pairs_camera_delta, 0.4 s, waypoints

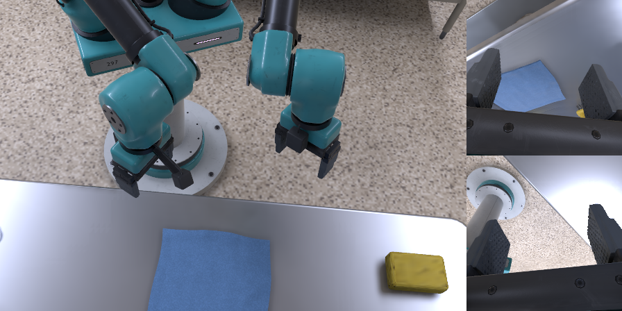R -156 24 840, -7 52 85, -55 69 -47, 85. L 133 -1 874, 0 64 77, 77 49 -41, 85. Camera 1795, 7 -52 -85

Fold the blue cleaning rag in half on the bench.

R: position x=+7 y=+28 z=+3 rotation rx=+0.2 ry=-4.6 rz=-7.6 grip=-10 | L: position x=-19 y=+41 z=-5 rotation rx=-2.5 ry=+9.6 rz=+12.2 grip=-10
